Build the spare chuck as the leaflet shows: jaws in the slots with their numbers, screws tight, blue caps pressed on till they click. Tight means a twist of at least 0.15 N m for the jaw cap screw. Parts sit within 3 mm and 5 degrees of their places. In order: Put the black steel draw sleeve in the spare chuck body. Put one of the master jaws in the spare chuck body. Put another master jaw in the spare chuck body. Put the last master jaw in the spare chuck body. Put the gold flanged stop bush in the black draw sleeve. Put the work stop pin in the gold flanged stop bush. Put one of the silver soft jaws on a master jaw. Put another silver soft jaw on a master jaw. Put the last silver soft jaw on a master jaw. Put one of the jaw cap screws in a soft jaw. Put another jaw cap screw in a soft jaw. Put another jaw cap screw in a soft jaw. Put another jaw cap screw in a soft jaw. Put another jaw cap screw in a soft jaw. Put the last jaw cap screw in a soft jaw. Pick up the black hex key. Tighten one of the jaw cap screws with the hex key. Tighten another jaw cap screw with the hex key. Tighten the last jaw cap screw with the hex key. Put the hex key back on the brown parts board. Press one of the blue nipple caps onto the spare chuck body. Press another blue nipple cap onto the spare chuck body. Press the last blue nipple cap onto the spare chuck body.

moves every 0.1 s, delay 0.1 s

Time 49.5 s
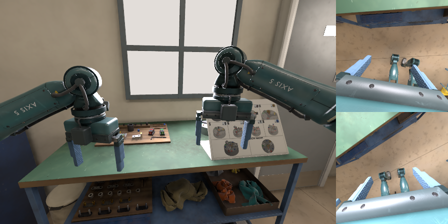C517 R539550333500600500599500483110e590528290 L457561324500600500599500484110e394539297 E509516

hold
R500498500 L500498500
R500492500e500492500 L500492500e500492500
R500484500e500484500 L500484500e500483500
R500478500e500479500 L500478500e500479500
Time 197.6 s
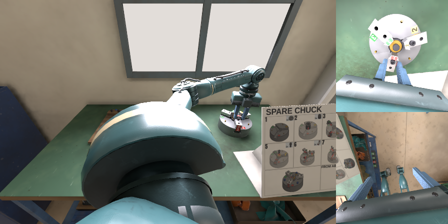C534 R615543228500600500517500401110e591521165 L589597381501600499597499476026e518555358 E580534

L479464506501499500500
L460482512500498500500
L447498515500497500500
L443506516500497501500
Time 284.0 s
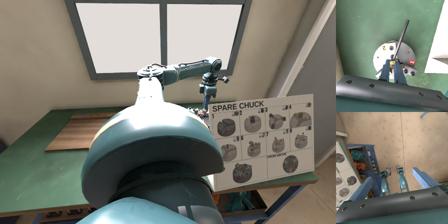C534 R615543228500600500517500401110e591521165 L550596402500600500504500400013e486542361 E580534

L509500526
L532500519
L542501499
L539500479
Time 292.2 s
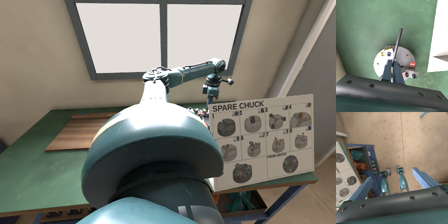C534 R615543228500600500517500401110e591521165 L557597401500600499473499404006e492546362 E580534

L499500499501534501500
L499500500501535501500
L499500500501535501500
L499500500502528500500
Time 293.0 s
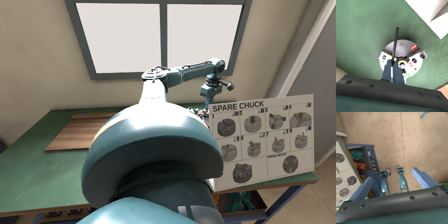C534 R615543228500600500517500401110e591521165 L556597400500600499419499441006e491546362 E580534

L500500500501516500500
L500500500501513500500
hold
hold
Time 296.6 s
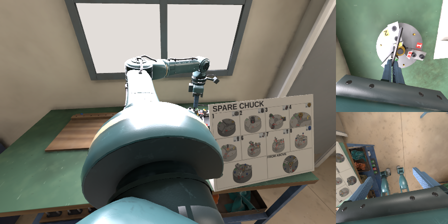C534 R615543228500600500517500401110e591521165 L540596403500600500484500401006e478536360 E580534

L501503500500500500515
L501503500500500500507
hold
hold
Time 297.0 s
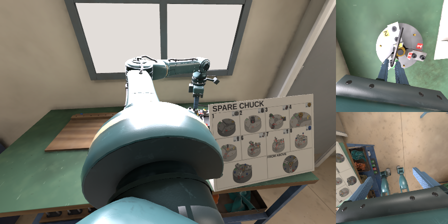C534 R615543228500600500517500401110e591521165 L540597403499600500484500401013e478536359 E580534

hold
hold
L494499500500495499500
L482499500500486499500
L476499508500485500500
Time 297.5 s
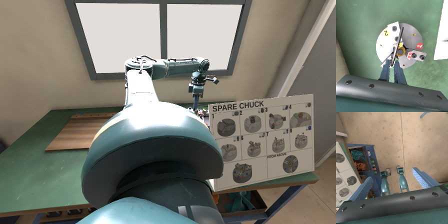C534 R615543228500600500517500401110e591521165 L538597403500600500490500400013e475534358 E580534

L480499521
L498500527
L524500523500500500500
L539501507
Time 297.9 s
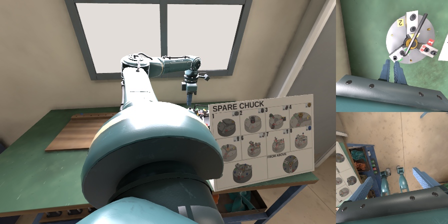C534 R615543228500600500517500401110e591521165 L534596412500600500500500400013e481538360 E580534

L541501486
L529499470
L511499459
L489500459
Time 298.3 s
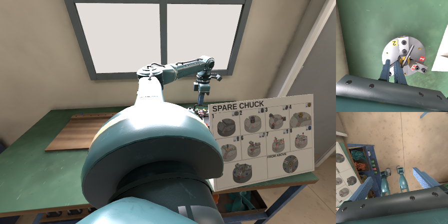C534 R615543228500600500517500401110e591521165 L548596404500600500500500400013e484540361 E580534

L470501469
L459501488
L458500509
L469500528
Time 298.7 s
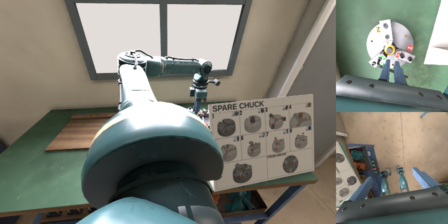C534 R615543228500600500517500401110e591521165 L535597395500600501500501400013e470528356 E580534

L487500541
L508500542
L528500533
L539501514
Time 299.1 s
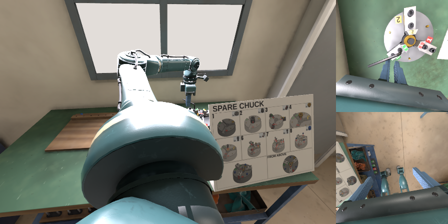C534 R615543228500600500517500401110e591521165 L533596411500600500500500400013e480537360 E580534

L542502492
L534500474
L517499460
L494500458
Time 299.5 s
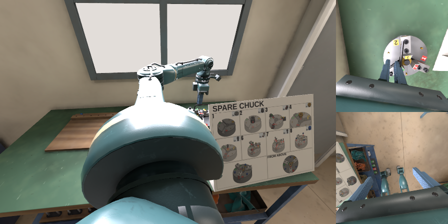C534 R615543228500600500517500401110e591521165 L548597405500600500500500400013e485541361 E580534

L473501465e462470489
L461501483e463472486
L457501504
L465500524
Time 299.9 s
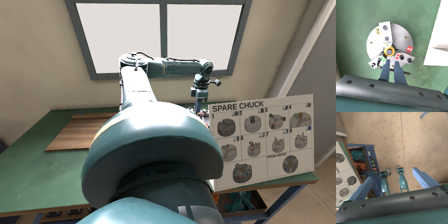C534 R615543228500600500517500401110e591521165 L536597395500600501500501400013e470529356 E580534

L482500539
L504500542
L524500536
L537501519
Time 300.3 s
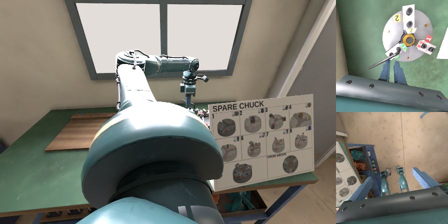C534 R615543228500600500517500401110e591521165 L532597410500600500500500400013e479536360 E580534

L543501497
L537500478
L522500463
L500500459
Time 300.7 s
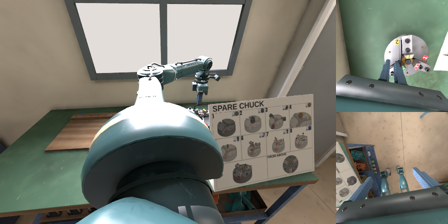C534 R615543228500600500517500401110e591521165 L547597406500600500500500400013e485542361 E580534

L478500463
L463500478
L457500498
L463501519
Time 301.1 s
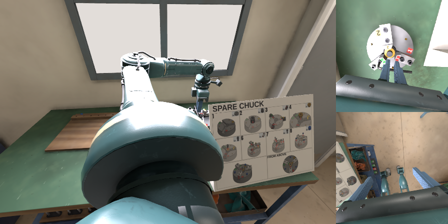C534 R615543228500600500517500401110e591521165 L537597394500600501500501400013e471528356 E580534

L477500536
L497500543
L519500539
L535501523
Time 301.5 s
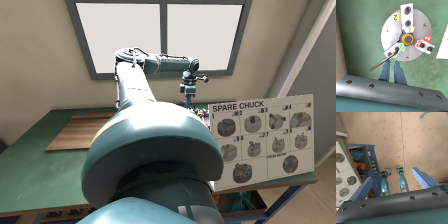C534 R615543228500600500517500401110e591521165 L531597409500600500500500400013e478535359 E580534

L543501503
L539500483
L526500466
L505500459
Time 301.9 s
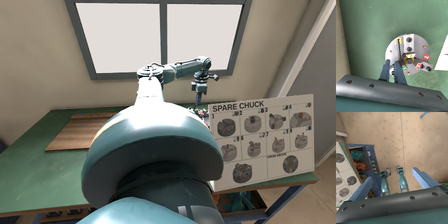C534 R615543228500600500517500401110e591521165 L548597405500600500500500400013e486542361 E580534

L483500460e465471491
L467500473e462469487
L457501493
L460501514
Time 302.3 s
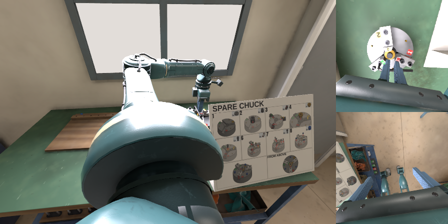C534 R615543228500600500517500401110e591521165 L539597394500600501500501400013e471529356 E580534

L473500532
L493500542
L514500542
L531500528
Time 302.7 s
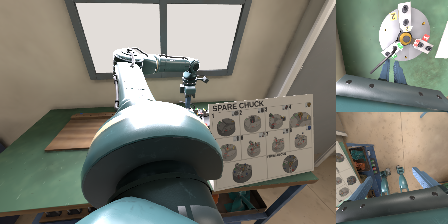C534 R615543228500600500517500401110e591521165 L531597408500600500500500400013e477534359 E580534

L541501508
L539500494
L527500487
L514500489
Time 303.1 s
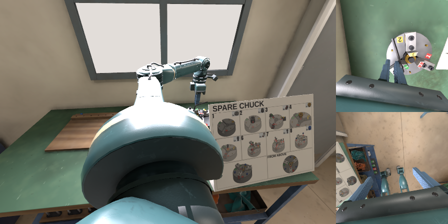C534 R615543228500600500517500401110e591521165 L546598411500600500500500400013e488544362 E580534

L505500494
hold
hold
L496493503500500500505
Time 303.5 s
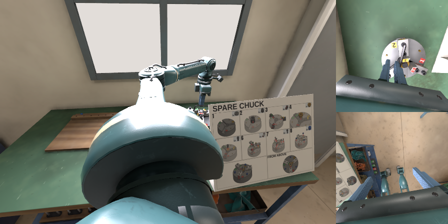C534 R615543228500600500517500401110e591521165 L548598408500600500500500400013e489544362 E580534

L491486503
L488486496
L486491487
L486497485
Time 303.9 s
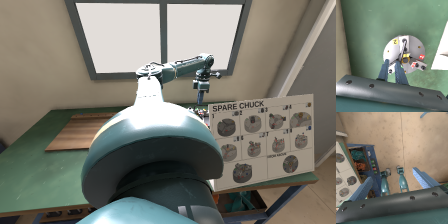C534 R615543228500600500517500401110e591521165 L544593407500600500500500400018e483539361 E580534

L489503488499500500500
L495511494
L499517499
L500513500
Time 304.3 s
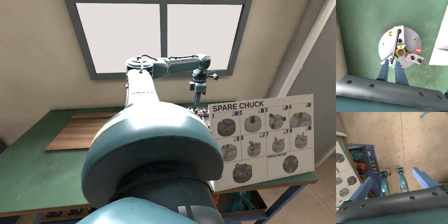C534 R615543228500600500517500401110e591521165 L540595403500600500500500400018e479536360 E580534

hold
hold
hold
hold
L500500500500500500483
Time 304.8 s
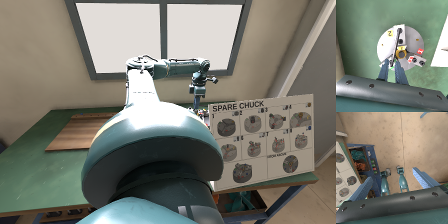C534 R615543228500600500517500401110e591521165 L540598403500600500500500400018e479536360 E580534

hold
hold
L500500500
hold
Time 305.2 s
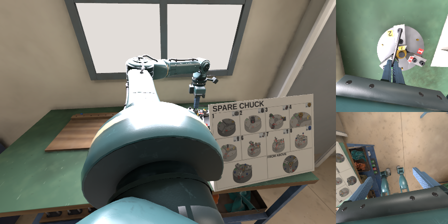C534 R615543228500600500517500401110e591521165 L540598403500600500500500400006e479536360 E580534

hold
L500500500500507500500
L500500499500521500500
L499500499501531500500
L499500499501533500500
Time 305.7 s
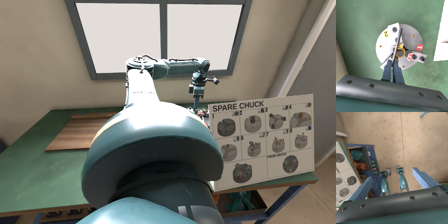C534 R615543228500600500517500401110e591521165 L540598403500600500474500404006e479535360 E580534

L499500499501534501500
L498500500501534501500
L498500500501535501500
L498500501501535501500
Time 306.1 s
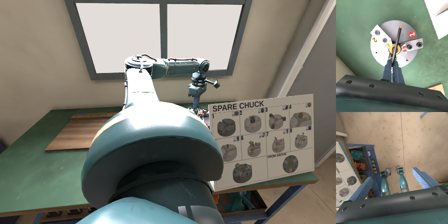C534 R615543228500600500517500401110e591521165 L540598402500600499431500428006e478535359 E580534

L499500501501528501500
L500500501502514500500
hold
L500500501501503500500
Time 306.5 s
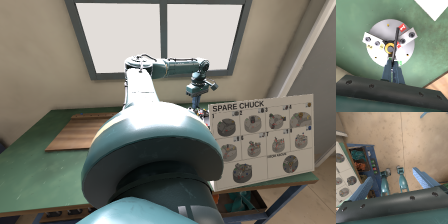C534 R615543228500600500517500401110e591521165 L539597402500600499417499445006e478535359 E580534

L500500501501503500500
hold
L500500500501506500500
L500501500501514500500
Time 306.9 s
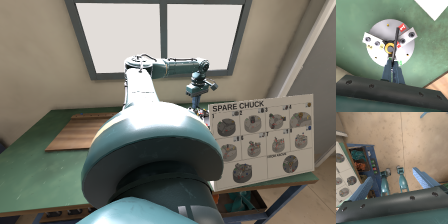C534 R615543228500600500517500401110e591521165 L539597402500600499415499447006e478535359 E580534

L500501500501515500500
L500501500501509499500
hold
hold
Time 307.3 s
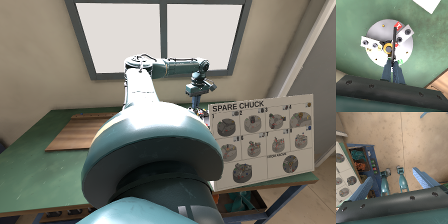C534 R615543228500600500517500401110e591521165 L539597402500600499410499457007e478535359 E580534

L500501500501491500500
L500501500501480500500
L501500500500484499500
L501499500500492499500
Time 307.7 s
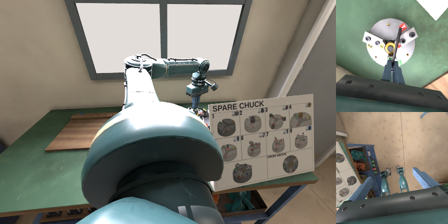C534 R615543228500600500517500401110e591521165 L539597402500600500420500441006e478534359 E580534

L500494500500495500500
L499488501500492500500
L497489504499479499500
L494493506499465499500
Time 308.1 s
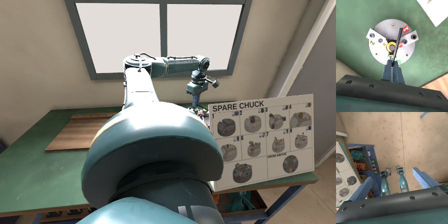C534 R615543228500600500517500401110e591521165 L539594403500600500432500427006e477534359 E580534

L493496507500458500500
L493497507500457500500
L493498507499461500500
L494498506499466500500e499503500
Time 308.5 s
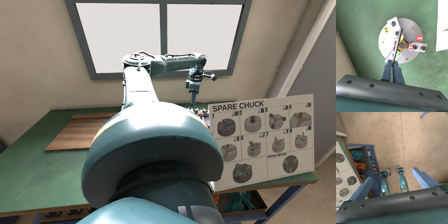C534 R615543228500600500517500401110e591521165 L535592406500600500487500401006e477533359 E580534

L497499503500477500500
L499500502500488500500
L499501501500495500500
hold
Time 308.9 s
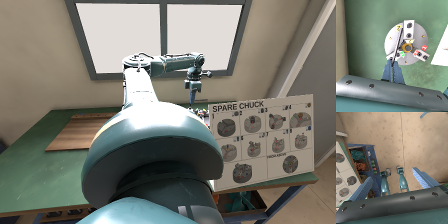C534 R615543228500600500517500401110e591521165 L535593407500600500511500401006e477534359 E580534

hold
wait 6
L499503500
L499506501500501500500
L500506501
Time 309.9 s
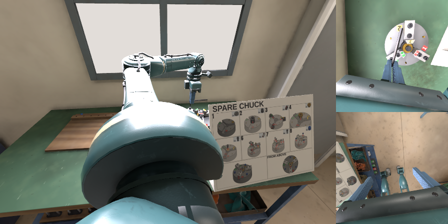C534 R615543228500600500517500401110e591521165 L534594407500600500510500401006e477534359 E580534

L500504500
L501503500
L501503500
L501504500
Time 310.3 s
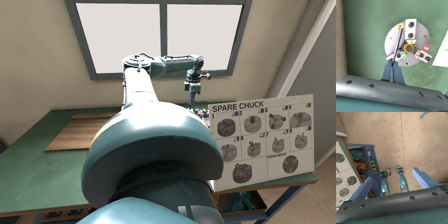C534 R615543228500600500517500401110e591521165 L535595408500600500510500400006e477534359 E580534

L500505500
hold
hold
hold
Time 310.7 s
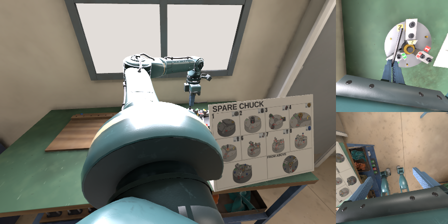C534 R615543228500600500517500401110e591521165 L535597408500600500510500400006e477534359 E580534

L500501500500500500515
L500501500500500500507
hold
L500500500
L494500498500496500500
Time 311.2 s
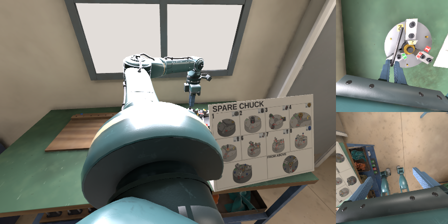C534 R615543228500600500517500401110e591521165 L535597408500600500510500400013e477534359 E580534

L483499496500487500500
L475499502500485500500
L475499515500492500500
L492500526
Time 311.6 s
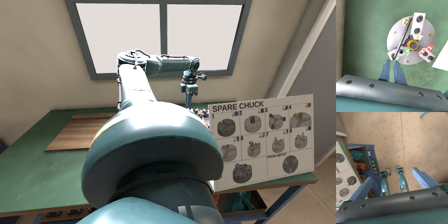C534 R615543228500600500517500401110e591521165 L526596410500600500526500403013e473530357 E580534

L518500528
L536501517
L543501497
L536500478
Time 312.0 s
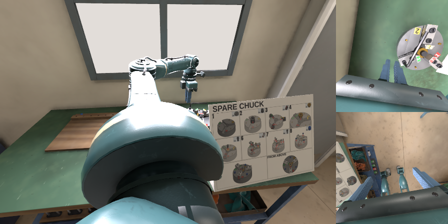C534 R615543228500600500517500401110e591521165 L535597417500600499526499403013e486542361 E580534

L521499463
L499500459
L478501463
L464501477
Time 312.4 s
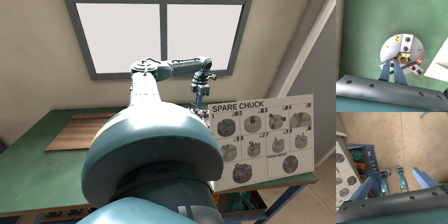C534 R615543228500600500517500401110e591521165 L541597402500600501525501403013e476532358 E580534

L457500497
L462500519
L477500537
L498500543
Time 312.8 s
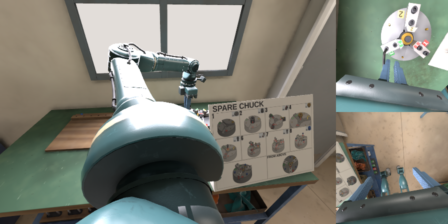C534 R615543228500600500517500401110e591521165 L525597404500600500525500403013e470527356 E580534

L520500539
L534501523
L542502502
L539500483
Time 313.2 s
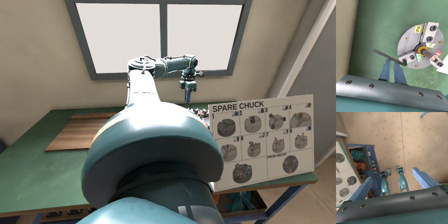C534 R615543228500600500517500401110e591521165 L534597417500600499525499403013e485541361 E580534

L527500466
L505500459
L483500460e464469489
L467500473e463468485
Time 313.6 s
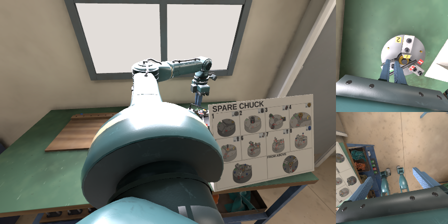C534 R615543228500600500517500401110e591521165 L541597403500600501525501403013e477534359 E580534

L457501493
L460501514
L472500533
L492499542
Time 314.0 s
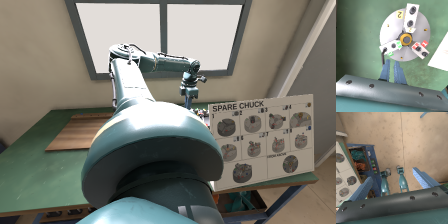C534 R615543228500600500517500401110e591521165 L525597403500600500525500403013e470527355 E580534

L515500541
L532501528
L541502508
L540500488
